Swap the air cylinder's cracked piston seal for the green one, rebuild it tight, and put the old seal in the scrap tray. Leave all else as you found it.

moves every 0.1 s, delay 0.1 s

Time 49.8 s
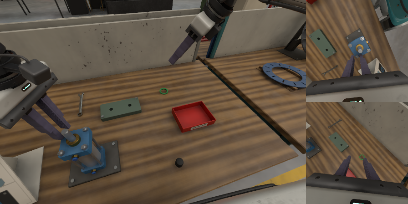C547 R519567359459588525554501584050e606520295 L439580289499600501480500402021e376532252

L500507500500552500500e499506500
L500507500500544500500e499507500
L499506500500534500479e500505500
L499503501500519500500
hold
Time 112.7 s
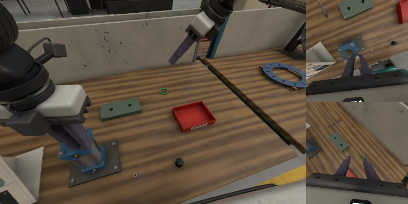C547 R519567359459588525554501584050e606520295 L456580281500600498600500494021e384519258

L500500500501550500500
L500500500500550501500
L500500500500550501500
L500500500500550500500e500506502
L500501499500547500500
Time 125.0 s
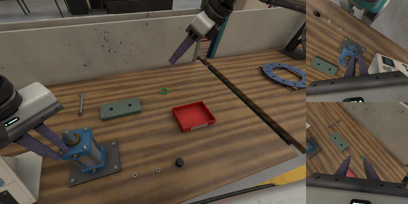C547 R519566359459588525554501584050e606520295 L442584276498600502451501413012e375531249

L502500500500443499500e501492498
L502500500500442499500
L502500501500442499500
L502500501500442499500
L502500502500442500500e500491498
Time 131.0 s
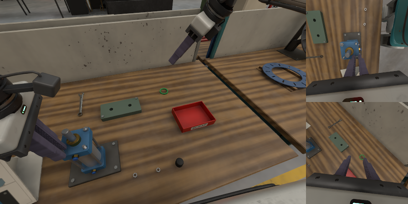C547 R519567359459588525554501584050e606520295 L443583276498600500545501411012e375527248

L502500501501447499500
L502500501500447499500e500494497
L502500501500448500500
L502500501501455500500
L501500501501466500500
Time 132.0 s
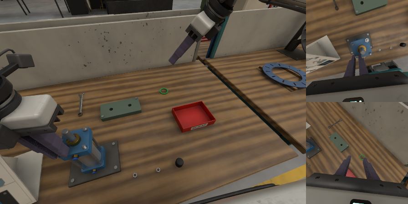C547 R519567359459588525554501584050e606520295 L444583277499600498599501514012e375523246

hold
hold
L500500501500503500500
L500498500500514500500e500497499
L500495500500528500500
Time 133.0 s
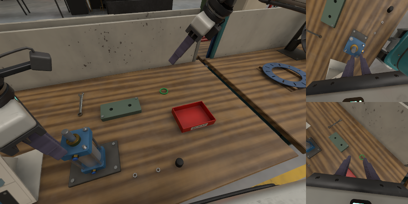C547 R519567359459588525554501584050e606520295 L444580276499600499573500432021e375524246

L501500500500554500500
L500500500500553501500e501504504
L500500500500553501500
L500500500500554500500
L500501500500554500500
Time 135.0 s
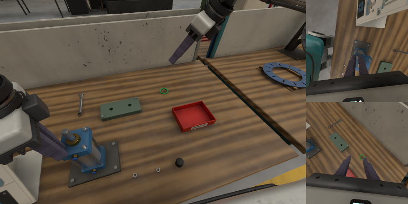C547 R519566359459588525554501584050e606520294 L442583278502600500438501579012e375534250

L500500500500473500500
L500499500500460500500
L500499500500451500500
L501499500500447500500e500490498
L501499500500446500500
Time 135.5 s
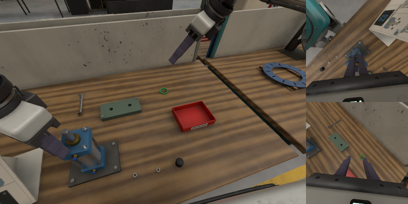C547 R519566359459588525554501584050e606520295 L442583277501600501402501522012e375533249

L501499500500447500500
L501499500500447500500
L501499500500446500500
L501499500500446500500e500492498
L502499500500447500500
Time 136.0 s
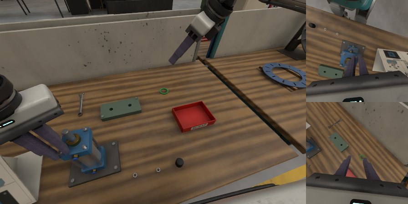C547 R519567359459588525554501584050e606520295 L442583276499600501431500427012e375530248

L502499501500447500500
L502499501500447500500e500492498
L503499501500447500500
L503499501501446500500
L503499501501446499500
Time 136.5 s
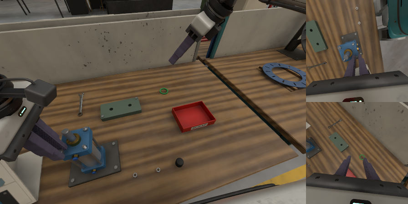C547 R519567359459588525554501584050e606520295 L443583276498600500526500403012e375526247

L502499501501447499500e501493497
L502499501501447499500
L502499502501447499500
L502499502500448500500e501492499
L502499502501456500500
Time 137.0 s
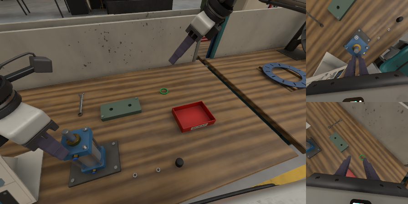C547 R519567359459588525554501584050e606520295 L444583277499600498596501472012e375523246

L501499502501466500514
L501499502501481499509
hold
hold
L500500500500500500500
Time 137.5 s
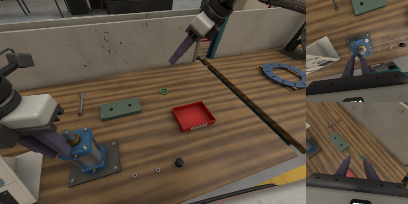C547 R519567359459588525554501584050e606520295 L444583278500600499599500514021e375521245

L500501500
L500500500500502500500
L500498500500514500500
L500496500500528500500
L500494500500540500500e501500501
L500493500500549500500e502500502
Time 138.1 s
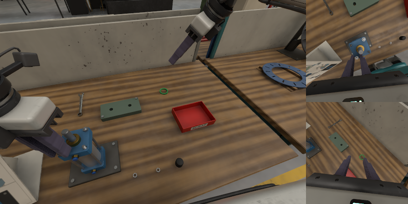C547 R519567359459588525554501584050e606520295 L444582277500600499600500492021e375522245

L500495501500553500500e501504503
L500498500500554500500e500506503
L500500500500553500500
L500500500500553501500
L500500500501554501500
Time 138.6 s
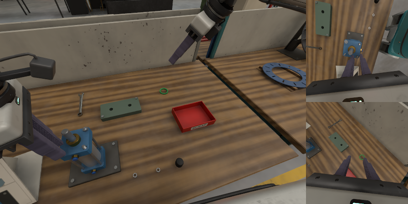C547 R519566359459588525554501584050e606520295 L444580276499600499549500413021e375524247

L500500500500554500500e499504501
L499500499500553500500
L500500500500553500500
L501501500500553500500
L500501500500553500500
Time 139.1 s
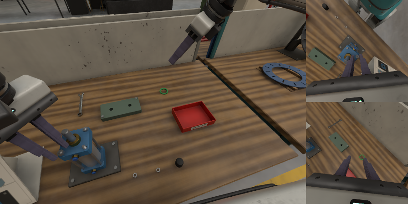C547 R519567359459588525554501584050e606520295 L443580276499600501450501413021e375528248

L500500500500554500500e499505501
L500500500500554500500
L500500500500553500500
L500501500500553500500
L500504500500553500500e499508501
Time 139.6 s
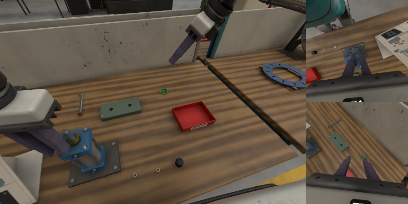C547 R519567359459588525554501584050e606520295 L442580277500600501400500498021e375532250

L500506500500552500500e499506500
L500506500500545500500
L500505500500534500479
L500503500500519500500
hold
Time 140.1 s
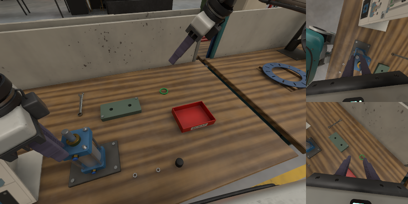C547 R519567359459588525554501584050e606520295 L442583278501600500435501576021e375536251

L500500500
hold
hold
L500500500500486500500
L500500500500471500500
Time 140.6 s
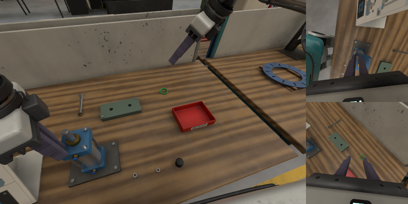C547 R519567359459588525554501584050e606520295 L442583278501600501439500579012e375536251

L500500500500459500500
L500500500500451500500e498493497
L500500500500447500500
L501500499500447500500
L501500499500447500500
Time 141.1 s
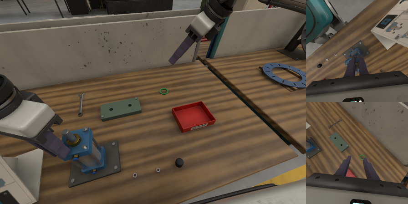C547 R519567359459588525554501584050e606520295 L441583277500600501401500511012e375534250

L501501500500447499500e499493496
L501501500500447499500
L501501500500446500500
L502501500500446500500
L502501500500447500500e500492498
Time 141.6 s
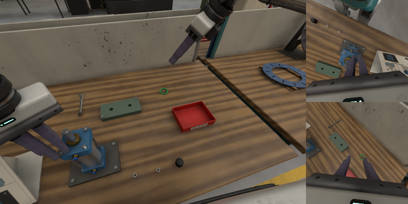C547 R519567359459588525554501584050e606520295 L442583276499600501439500421012e375531249

L502501500500447500500
L502501501500447499500
L502501501500447499500
L502501501500446500500e500494499
L502500501500446500500
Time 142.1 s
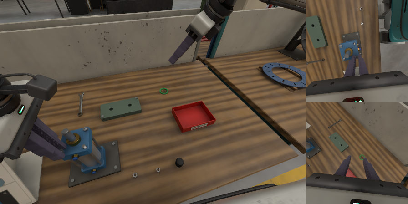C547 R519566359459588525554501584050e606520295 L443583276498600500536500407012e375527247

L502500502501447499500
L502500502501447500500e500491497
L501500502501448500500
L501500502501455500500
L501500502501466500515
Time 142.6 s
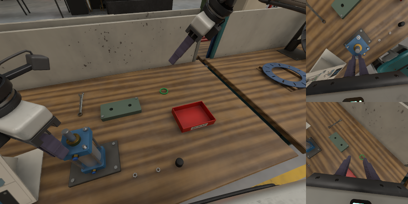C547 R519567359459588525554501584050e606520295 L444583277499600498598501481012e375523246

L501500502501481499509
hold
hold
hold
hold
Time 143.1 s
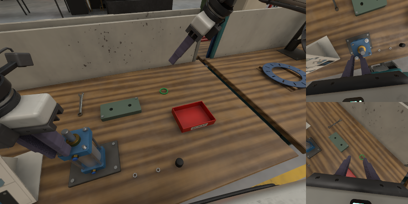C547 R519567359459588525554501584050e606520295 L444583278500600499599500514021e374523245

L500500500500502500500
L500499500500514500500
L500497500500528500500
L500494500500540500500e501499501
L500493499500549501500
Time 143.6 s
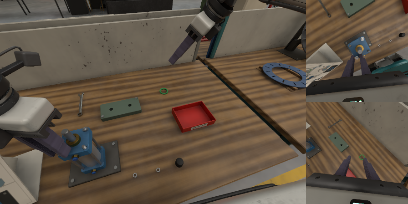C547 R519567359459588525554501584050e606520295 L444582277500600499599500484021e374523246

L500495499500553501500
L500498500500553500500
L500500501500553500500
L500500500500554500500e500505502
L500500500500554500500
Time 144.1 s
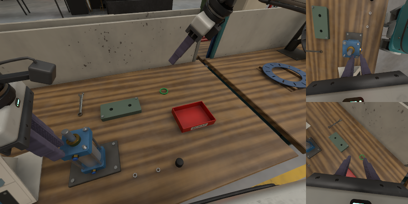C547 R519567359459588525554501584050e606520295 L444580276499600500539500408021e375526247

L500500501500553500500
L500501501500553500500
L499501500500553500500e501504502
L500500500500554500500
L500499500501554500500
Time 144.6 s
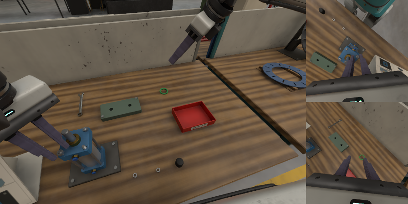C547 R519567359459588525554501584050e606520295 L442580276499600501442500419021e375529249

L500500500501553500500
L500501500500553500500
L500501500500553500500e501505502
L500501500500553500500e500501500
L500503499500554500500e500496498
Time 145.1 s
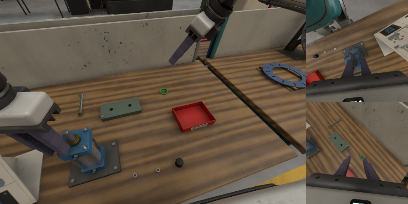C547 R519567359459588525554501584050e606520295 L442581277501600502400501508021e375533250

L500505499500552500500
L500505500500544500500
L500505501500534500479
L500503500500519500500
L500501500500506500500
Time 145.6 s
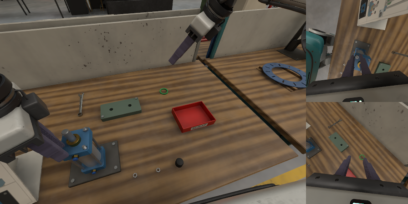C547 R519567359459588525554501584050e606520295 L442583278501600500437501578021e375535250

L500500500
L500500500500497500500
L500500500500486500500e499495498
L500500500500473500500
L500500500500460500500
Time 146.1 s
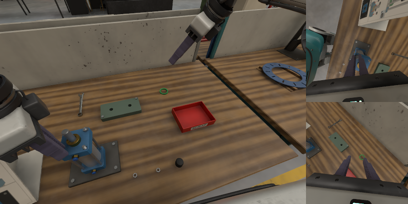C547 R519567359459588525554501584050e606520295 L442583278501600501428500569012e375535250

L500500500500451500500
L500500499500447500500e499493497
L501500499500446500500
L501500499500447500500
L501500499500447500500e500493498
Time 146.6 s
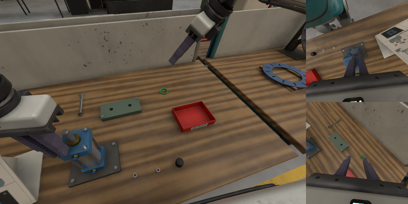C547 R519567359459588525554501584050e606520294 L442583277500600502402500481012e375532249

L501500499500447500500
L501500499500447499500
L501500499500447499500
L502500500500446500500e499492498
L502500500500446500500
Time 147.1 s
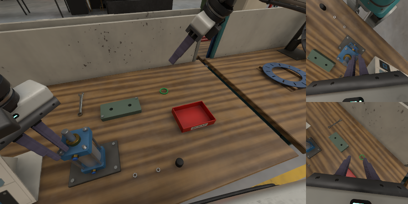C547 R519566359459588525554501584050e606520295 L442583276499600501466501406012e374529248

L502500500500447499500
L502500500500447499500e500493497
L502500501500447500500
L502500501500447500500
L502500501500446499500
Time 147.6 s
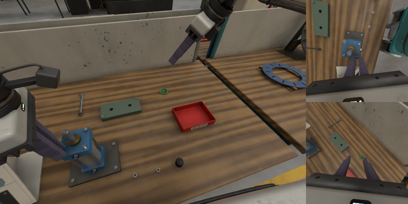C547 R519567359459588525554501584050e606520295 L443583276498600499562501422012e375525247

L502500502501446499500e500492496
L501500502501448500500
L501500502501456500500
L501500502501466500500
L501500502501481500500
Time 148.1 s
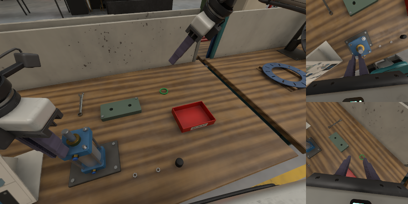C547 R519567359459588525554501584050e606520295 L444583277499600498600501503012e375521245

hold
hold
L500500500500500500500
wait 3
L500500500500500500514
L500500500500500500509
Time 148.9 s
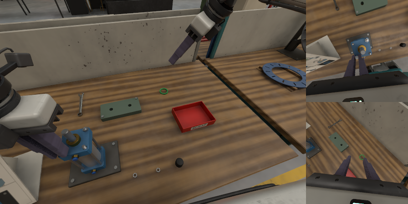C547 R519567359459588525554501584050e606520295 L443583277499600498599501515012e375521245

hold
hold
hold
hold
L500500500500501500500
L500499501500512500500
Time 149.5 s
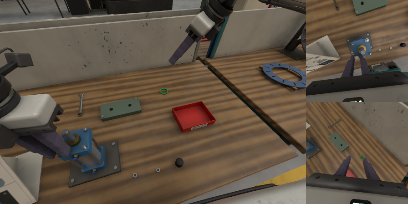C547 R519567359459588525554501584050e606520295 L443583277499600498599501514021e375521245

L500497502500525499500
L500495501500538499500
L500495500500548500500
L500496500500552500500e501501502
L501498500501553500500
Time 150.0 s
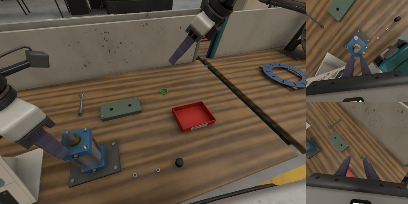C547 R519567359459588525554501584050e606520295 L444581277499600499587500451021e375523246

L501499500501554500500
L500500500500554500500
L500500500500553501500
L500500500500553500500e501505503
L500500500500554500500
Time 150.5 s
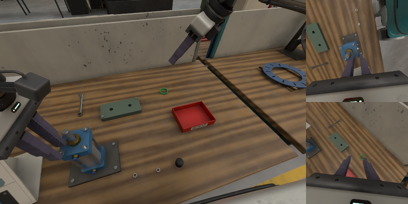C547 R519567359459588525554501584050e606520295 L443580276498600501503501400021e375526248

L500500500500554500500
L500500500500553500500
L500500501500553500500e499504501
L500500501500553500500
L500500500501553500500
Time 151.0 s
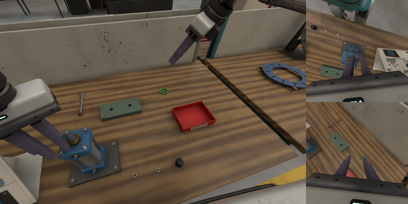C547 R519567359459588525554501584050e606520295 L442580276500600501416500445021e375530249

L500500500500554500500
L499501500500554500500e501506502
L500503500500553500500
L500505499500553500500
L500506499500546500500
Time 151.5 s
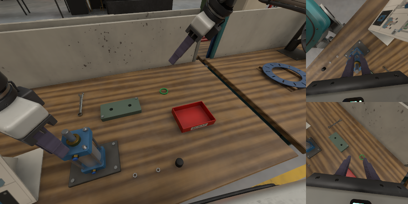C547 R519567359459588525554501584050e606520295 L442581277501600501410501543021e375534251

L500505500500536500479e498505499
L500503500500522500500
L500501500500508500500
hold
hold
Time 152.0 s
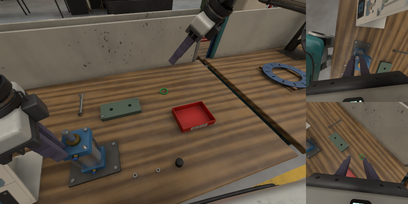C547 R519567359459588525554501584050e606520295 L442583278501600500439500579013e375537251

hold
L500500500500499500500
L500500500500488500500
L501500500500474500500
L501500500500460500500
L501499500500450500500
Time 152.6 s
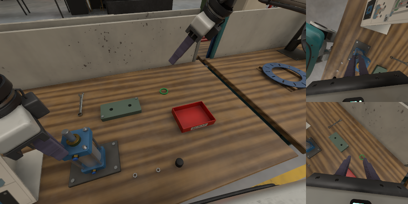C547 R519567359459588525554501584050e606520295 L442583277501600501419500559012e375536251

L501499500500445500500e498492497
L501499500500444500500
L501499500500444500500
L501499500501444500500e498492496
L501499500501443500500
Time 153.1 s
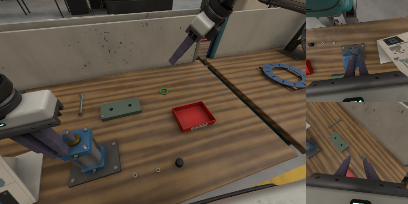C547 R519567359459588525554501584050e606520295 L442583276500600501409500459012e375533250

L501499500500443500500
L501499500500444499500
L501499500500444499500e499493496
L501499501500444500500
L501499501500444500500
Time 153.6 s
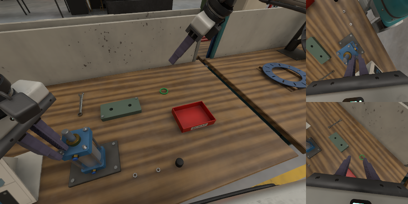C547 R519567359459588525554501584050e606520295 L443583276499600500493500400012e375529248

L501499501500444500500e500491497
L501499501500443500500
L501499501501443500500
L501499501501444500500
L501500501500444500500e500491497
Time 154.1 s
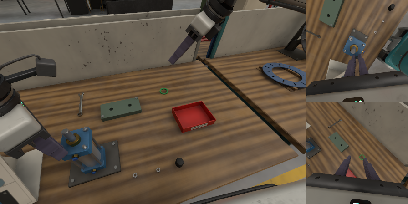C547 R519567359459588525554501584050e606520295 L444583277498600499585501447012e375525247

L501500501500444500500
L501500501501444500500
L501500501501443500500
L501499501500443500500
L501499502500444500500e500491497
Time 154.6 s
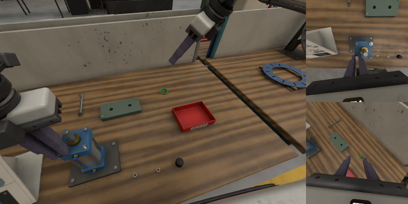C547 R519567359459588525554501584050e606520295 L443583278500600498586501551012e375522246

L500499501501452500500
L500498501501462500500
L500498501501477499500
L500499501500491499500
hold
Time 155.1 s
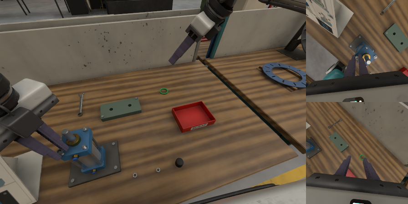C547 R519567359459588525554501584050e606520295 L443582278501600499534500594012e375519244

hold
L501492501
L501483501
L501469500500501501500
L502458501500503501500
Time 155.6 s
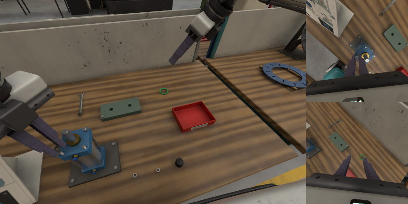C547 R519567359459588525554501584050e606520295 L443577278501600499534501594012e375517244

L509461508500512500500e512480507
L518473517499522500500
L530495528500533500500
L537517535500541500500
L538533536500544500500
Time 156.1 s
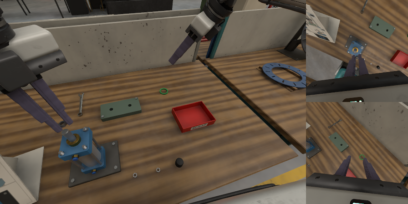C547 R519567359460588525554501584050e606520295 L453564288500600498568501573012e384509253

L537541535501543499500
L537543534502542499500e532522535
L538543534502542499500e535522532
L538544535501542499500e536525529
L536546536501541499500
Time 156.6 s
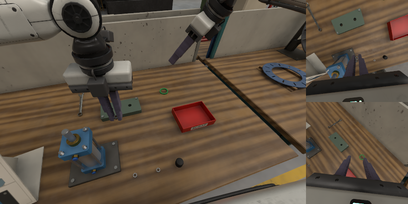C547 R519567359460588525554501584050e606520295 L475586306499600497600501500012e403520275

L536546536502541499500
L536546533502539499500
L529547527502532500500
L520548519502524500500
L511545510501513499500e514521503
